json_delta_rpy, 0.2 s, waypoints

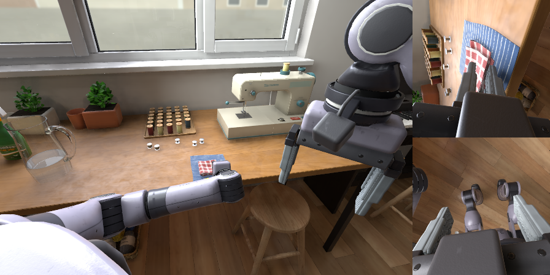R 403 27 1015, 0 0 -100, 0 -100 0, 94. L 572 311 778, 64 57 -52, -39 -34 -85, 17. Camera 132 51 1230, 70 48 -52, 57 -82 0

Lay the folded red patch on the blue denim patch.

{"left": {"position": {"x": -6.5, "y": -7.2, "z": 2.6}}}
